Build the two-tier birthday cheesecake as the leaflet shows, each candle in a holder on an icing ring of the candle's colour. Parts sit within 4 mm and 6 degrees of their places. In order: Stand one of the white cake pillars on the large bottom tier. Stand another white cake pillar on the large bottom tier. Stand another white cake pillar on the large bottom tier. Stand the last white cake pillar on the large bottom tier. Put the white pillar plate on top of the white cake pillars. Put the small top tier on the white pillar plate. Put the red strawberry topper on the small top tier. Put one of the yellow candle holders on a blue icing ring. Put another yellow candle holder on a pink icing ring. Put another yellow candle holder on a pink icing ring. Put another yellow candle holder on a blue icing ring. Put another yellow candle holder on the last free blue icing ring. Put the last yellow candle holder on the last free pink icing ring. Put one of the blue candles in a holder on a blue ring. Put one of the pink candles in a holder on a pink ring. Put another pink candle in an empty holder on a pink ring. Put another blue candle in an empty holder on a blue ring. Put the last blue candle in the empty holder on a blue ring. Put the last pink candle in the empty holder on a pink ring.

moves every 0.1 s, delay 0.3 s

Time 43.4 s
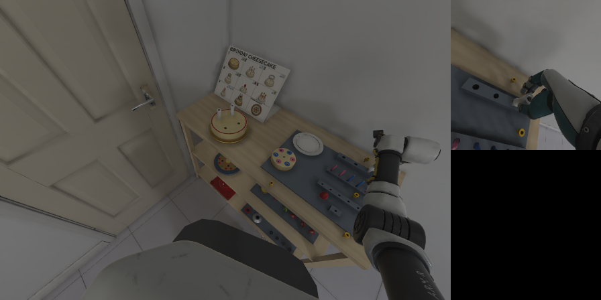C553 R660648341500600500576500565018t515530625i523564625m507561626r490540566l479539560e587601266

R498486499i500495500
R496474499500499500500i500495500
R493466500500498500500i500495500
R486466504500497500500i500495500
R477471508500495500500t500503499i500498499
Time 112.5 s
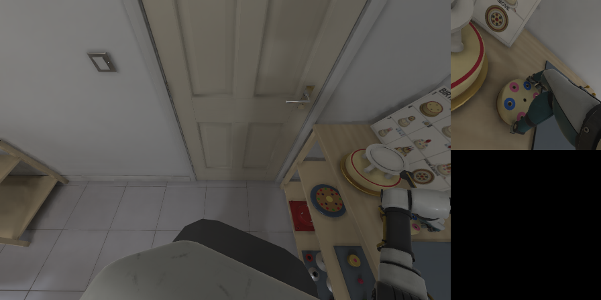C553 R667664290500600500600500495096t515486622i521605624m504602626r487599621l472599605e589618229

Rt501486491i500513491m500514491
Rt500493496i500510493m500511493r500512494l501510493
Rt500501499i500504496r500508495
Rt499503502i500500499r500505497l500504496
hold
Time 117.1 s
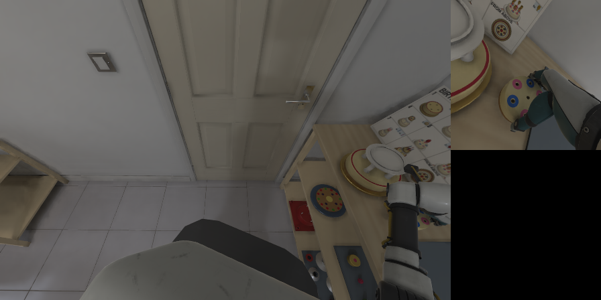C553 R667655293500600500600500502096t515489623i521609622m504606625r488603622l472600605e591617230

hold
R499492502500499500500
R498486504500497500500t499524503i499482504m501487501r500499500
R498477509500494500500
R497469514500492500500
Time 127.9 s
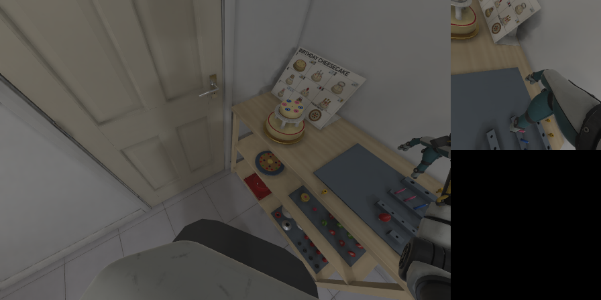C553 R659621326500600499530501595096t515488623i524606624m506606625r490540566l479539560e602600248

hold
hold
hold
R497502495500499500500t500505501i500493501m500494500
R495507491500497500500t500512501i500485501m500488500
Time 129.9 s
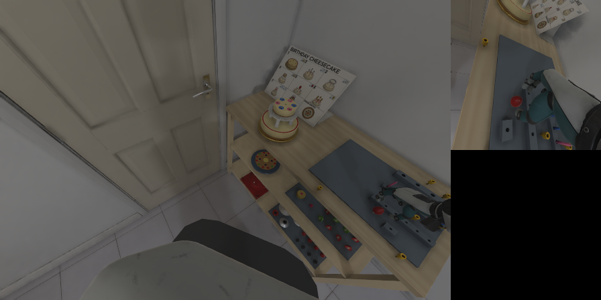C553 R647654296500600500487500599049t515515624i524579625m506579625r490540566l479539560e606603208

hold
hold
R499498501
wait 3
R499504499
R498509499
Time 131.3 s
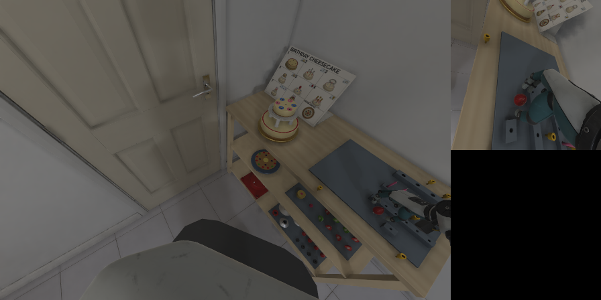C553 R647660296500600500487500599050t515515624i524579625m506579625r490540566l479539560e604606210

hold
Rt500505500i500495500m500496500
hold
Ri500495500m500496500
Rt500503500i500495500m500496500
Rt500503500i500495500m500496500
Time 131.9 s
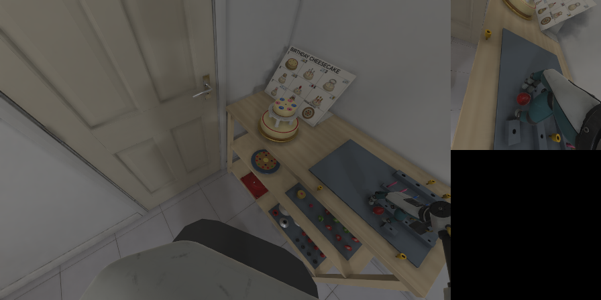C553 R647662296500600500487500599048t515515624i524579625m506578625r490540566l479539560e603607210

R499499500t500503500i500496500m500496500
Rt500503500i500496500m500496500
Rt500503500i500496500m500496500
Rt500503500i500496500m500496500
Rt500504500i500495500m500496500
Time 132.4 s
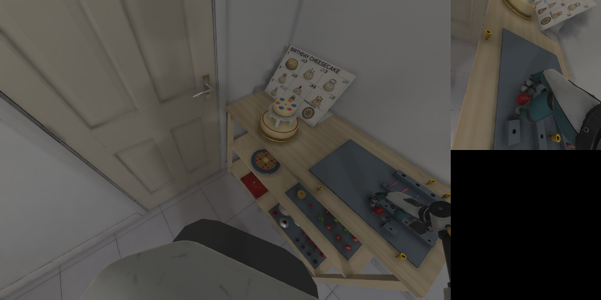C553 R647662296500600500487500599035t515521624i524570625m506572625r490540566l479539560e603607210

Ri500496500m500496500
Rt500501500i500495500m500496500
R499497500t500502500i499499500m501500500
R499492501t500508498i499497499m500499499r500500498l500500498
R498486503500501500500t501514496i499496498m500497498r500500497l501500497
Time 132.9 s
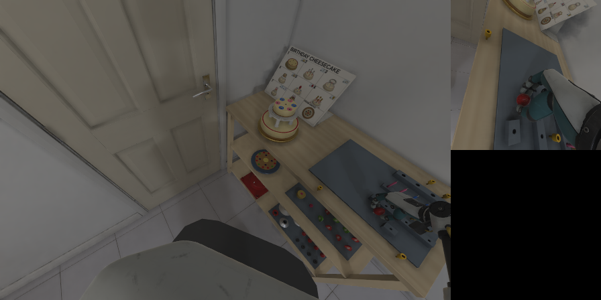C553 R647662296500600500487500599026t515525624i524565625m506566625r490540566l479539560e603607211

R495477510500503500500t501515496i499494498m500495498
R492470519500505500500i499492498m500493498r500500497l501501497
R488467532500507500500r500500497
R485468543500510500500t501512497l500500498
R482470548500511500500t501513497r500500497l500500498
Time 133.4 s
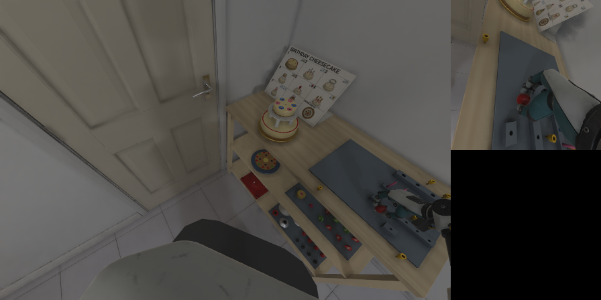C553 R647658298500600500489500599024t515527624i524565625m506566625r490540564l479539557e604606210

R481470549500511500500
R481471547500511500500r500501497l500501498
R482471546500512499500
R481470545500512499500
R480471544500511500500r499501498l500501498
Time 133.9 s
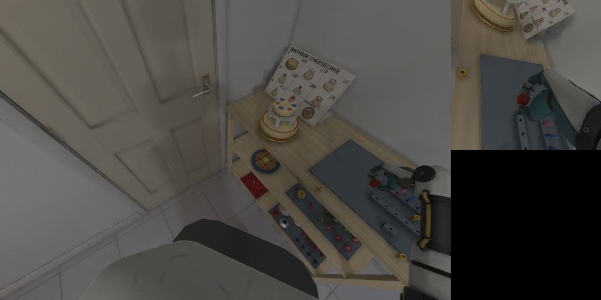C553 R639642319500600500505500600023t515526624i524564625m506565625r490540560l479540554e597612230

R480471546500511500500
R481471546500511499500
R481471545500511499500r500501499
R483473541500510499500
R487478532500508499500
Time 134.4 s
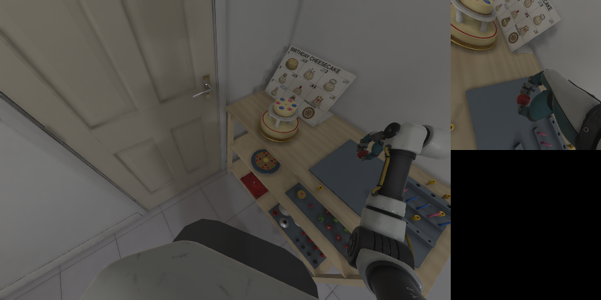C553 R630628342499600500526500597023t515526624i524564625m506565625r490542557l478541551e583610259

R491484522500505499500
R495491510500503500500
R498496502
hold
hold
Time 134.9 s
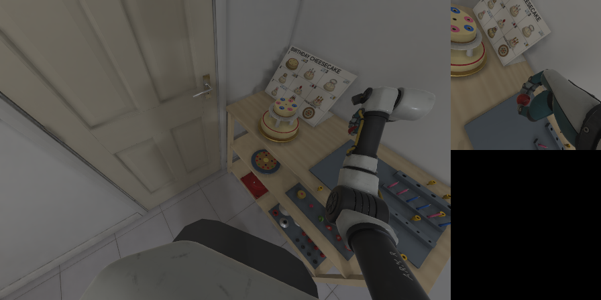C553 R623617361500600500541500591023t515526624i524564625m506565625r490542556l478541551e574598277

R498498500
B503503503
B510511511
B519522523
R495499504500500499500 B528533534
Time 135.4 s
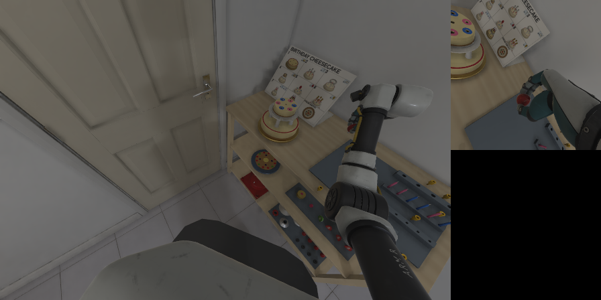C553 R623616362500600499542501591023t515526624i524564625m506565625r490542556l478541551e573597278

R495500507 B534540540
R497501506 B536543542
B534541541
B528534535
Rt502513497r500501500 B520524525
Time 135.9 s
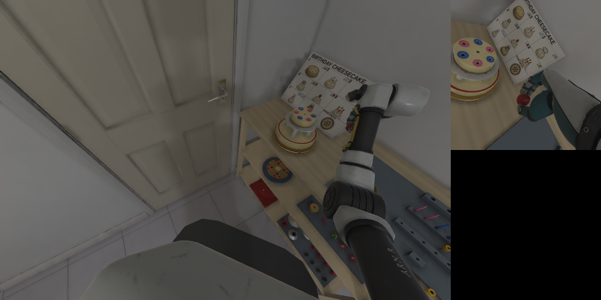C553 R621616363500600500541500591023t515526624i524564625m506565625r490542556l478541551e571597280

B511512513
hold
hold
hold
hold
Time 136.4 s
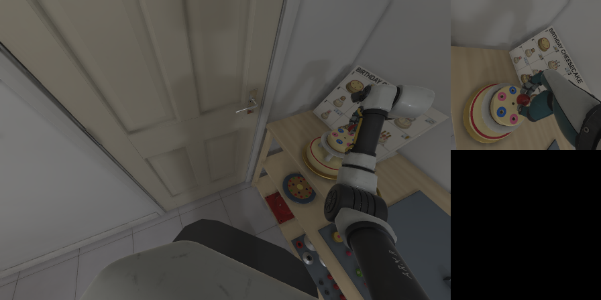C554 R624616360501600500542500591023t516526624i524564625m506565625r490543556l478541551e575598275

hold
hold
hold
hold
R500498498501500502500
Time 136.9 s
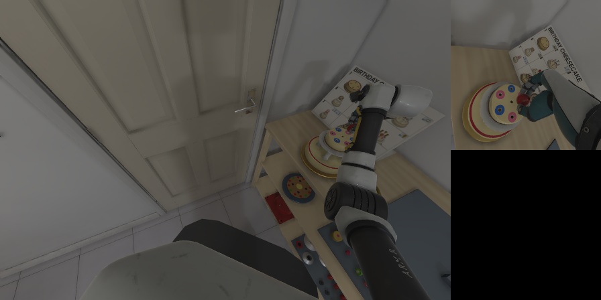C553 R623616362500600500542500591023t516526624i524564625m506565625r490543556l478541551e573597279

R500499499501500503500
R500501499501500505500
R500503499502500507500
R500507500502500507500
R499509500501500504500
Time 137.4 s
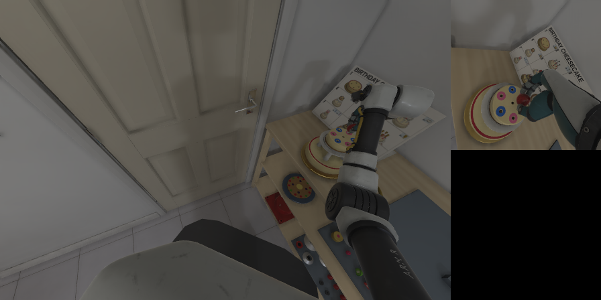C553 R623616362498600501542500591023t516526624i524564625m506565625r490543556l478541551e574597278

R499506499
hold
hold
hold
hold
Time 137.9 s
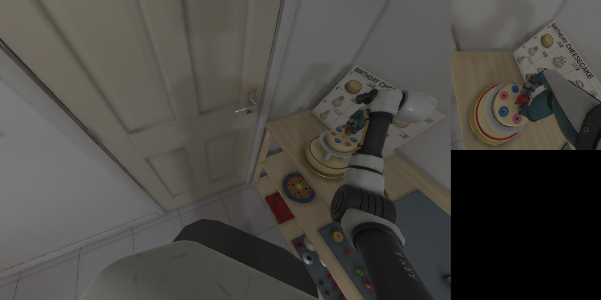C553 R623620362489599503541502591023t516526624i524564625m506565625r490543556l478541551e576597276

R497500500500500501500
R496503500499500501500
R497505500
R498505500
R499506500
R499506500
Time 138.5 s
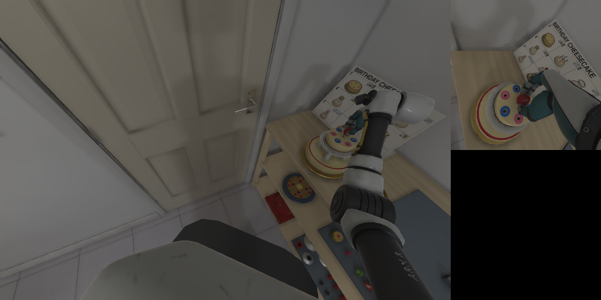C553 R623622362488599502541503591023t516526624i524564625m506565625r490543556l478541551e576597277

R499506499
hold
hold
hold
R498498500
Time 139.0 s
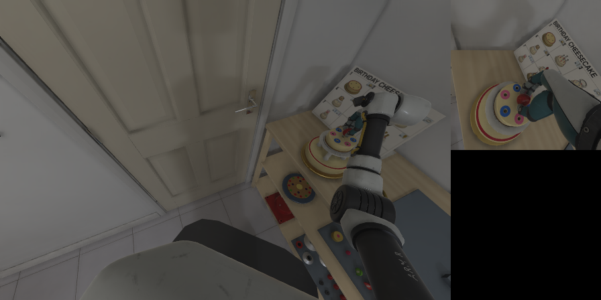C553 R623623363489599502541502591023t516526624i524563625m506565625r490543556l478541551e577597277

hold
hold
R497497499
R497497499
hold
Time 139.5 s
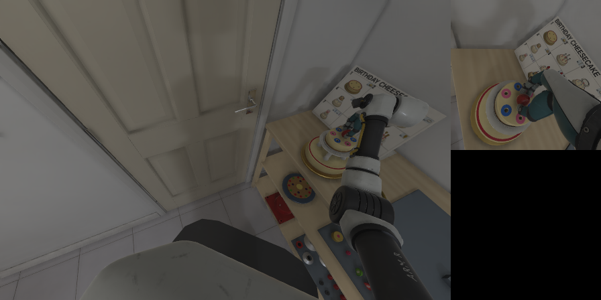C553 R623625362489599502541503591023t516526624i524564625m506565625r490543556l478541551e576598276

hold
R499501499500500503500
R499504499499500505500t500510498i499495498m499496498
R499503499t500503499i500498499m500498499
R498500500t500499500i500501500m500501500
Rt500497500i500503500m501503500
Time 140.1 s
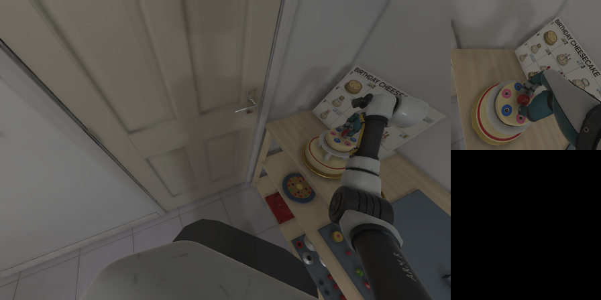C553 R622625362487599502541504591023t516526624i524564625m506565625r490543556l478541551e576598276

Rt500495500i500505500m500505500
Rt500491500i500512500m500511500r500498503l500500503
Rt500495500i500510500m500508501r500497504l500499503
Rr500498506l501498506
Ri499501500r500499503l500499504
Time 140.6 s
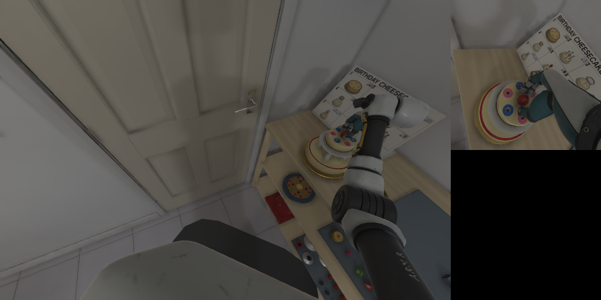C553 R622626362484599501541506591029t516523624i524566625m506568624r490543556l478541551e577597276

Rr500500502l500500503
Rr500500502l500500502
hold
Rr500500502
R499494499r500500502l501500501
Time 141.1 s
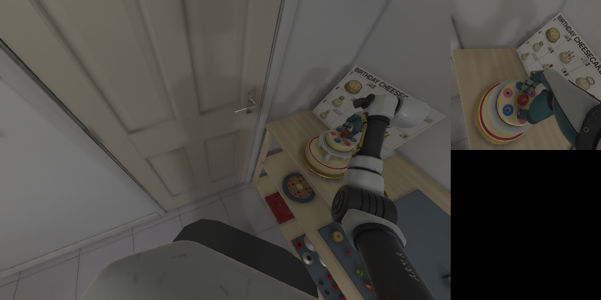C553 R622626362484599501541506591043t515518624i523575625m506576625r490540563l478540558e577597276

R499488499r500500502
R499478499r500500502
R499472498500501500500t500504500i500496500m500496500l500499501
R500473496500502500500i500498500m500498500l500499500
R501479494500502500500i500497500m500496500
R501488495t500504500i500498500
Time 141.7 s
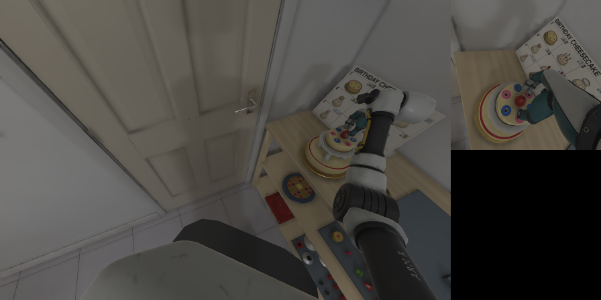C553 R622621362484599501541506591043t515518624i523575625m506576625r490540566l479540559e577596277

R500494498t499501500
Rt500504499i500498499m500497499r500500499
Rt500499500i501500500m500501500r499500500
Rm500501500r499500500
Ri500501501r500500501l500500501
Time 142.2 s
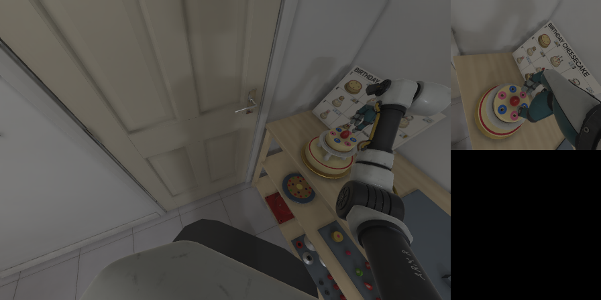C553 R623614361484599501543506590033t515523624i523571625m506571625r490540566l479539559e579594278

hold
R499499499
R499500500
hold
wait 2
R501499494500502500500
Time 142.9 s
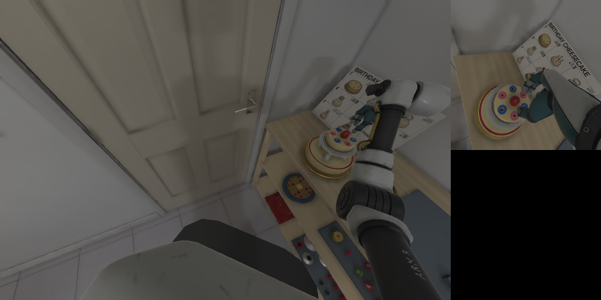C553 R624614361484599501543506590034t515522624i523571626m506572625r490540567l479539560e579594278

R505501487499505500500
R511505475499509500500
R517508466499513499500
R521511458499517499500
R523511453498519499500
R524512451498519499500
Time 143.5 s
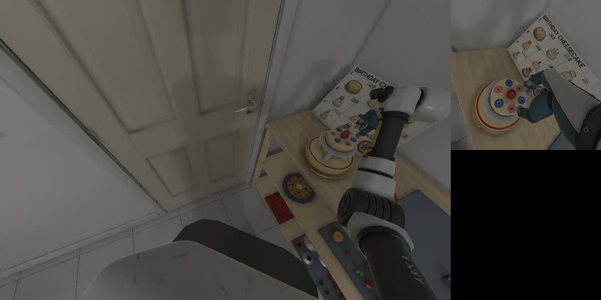C553 R627616354484599502551507586034t515522624i523571626m506572625r490540567l479539560e580597274

R526512449498520499500
R525512450498520499500
R525512451498519499500
R525513452498519499500
R527513453498519499500
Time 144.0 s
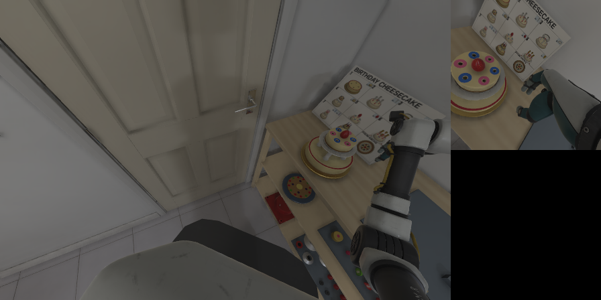C553 R641623330487599504577507563034t515522624i523571626m506572625r490540567l479539560e586609256

R525513453498520499500
R523513453498520499500
R522513452498519499500
R522513451498519499500
R523512450498520499500
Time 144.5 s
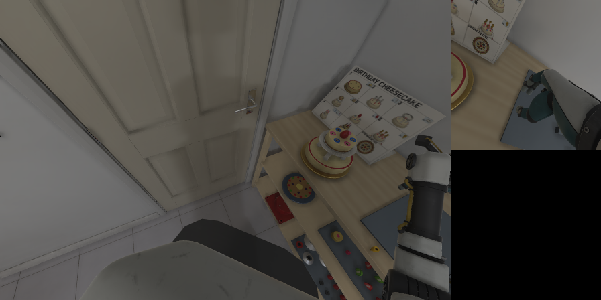C553 R654631306490599505595507532034t515522624i523571626m506572625r490540567l479539560e595613235

R526512450498520499500
R526511451498519499500
R526512450498519499500
R525512450498520499500
R525513451498520499500
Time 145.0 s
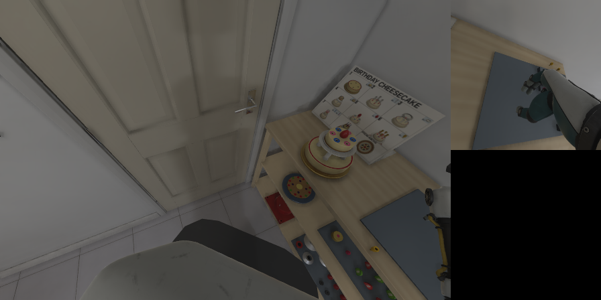C553 R668638280494600505600506497034t515522624i523571626m506572625r490540567l479539560e603607213

R525513451498520499500
R524514452498520499500
R524513452498519499500
R525513451498519499500
R525512450498520499500
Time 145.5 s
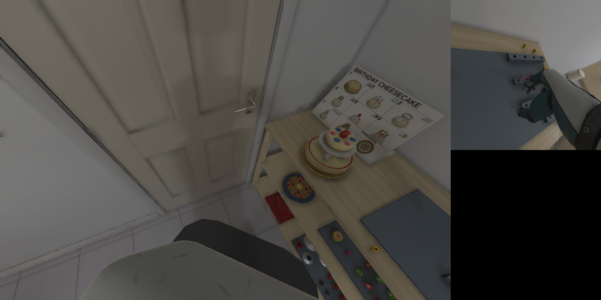C553 R682646255497600504593505462034t515522624i523571626m506572625r490540567l479539560e609596198

R522512452498520499500
R521511456498518499500
R519511461498516499500
R513509471498512499500
R508505481499508499500
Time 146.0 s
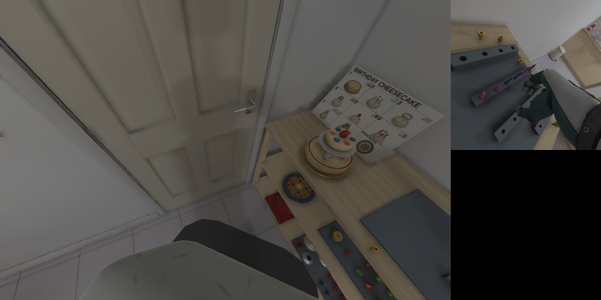C553 R695653230499600502574502433034t515522624i523571626m506572625r490540567l479539560e611592196

R503501491
hold
hold
hold
hold
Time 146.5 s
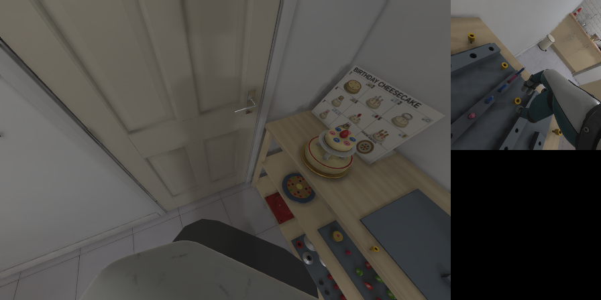C553 R701657218499600501562501422034t515522624i523571626m506572625r490540567l479539560e611595203

hold
R498498501
hold
R498497501
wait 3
R498502500
R497507501
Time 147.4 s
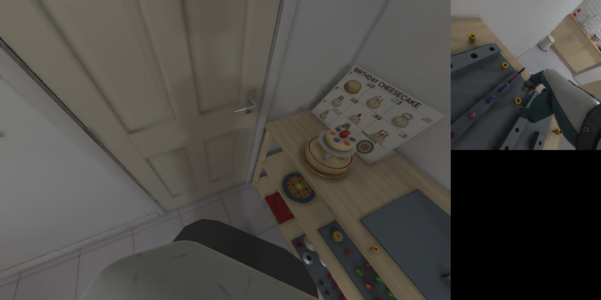C553 R701657219500600500562501422034t515522624i523571626m506572625r490540567l479539560e611595204

R497510501
R497510501
R498508501
R498506501
R499502501
hold
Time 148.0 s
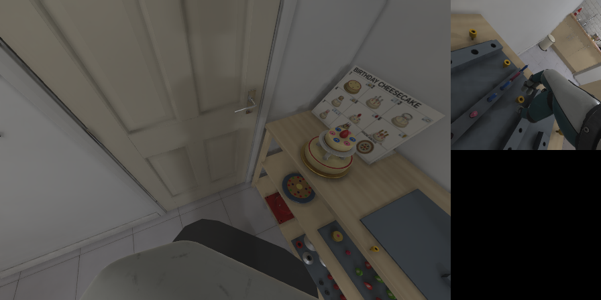C553 R701661219500600500562501422034t515522624i523571626m506572625r490540567l479539560e610597207

hold
Rt500504500i500494500m500495500
hold
Rt500504500i500494499m500495500
Rt500504500i500493499m500495500
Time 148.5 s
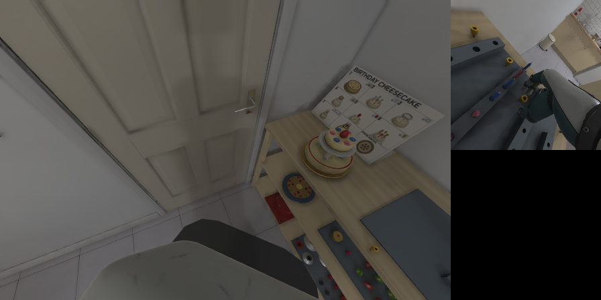C553 R701664219500600501562501422034t515522624i523571626m506572625r490540567l479539560e610598210

Ri500494500m500495500
Rt499503500m500495500
Rt499503500i500496500m500495500
Rt500504500i500494500m500495500
Rt500504500m500495500
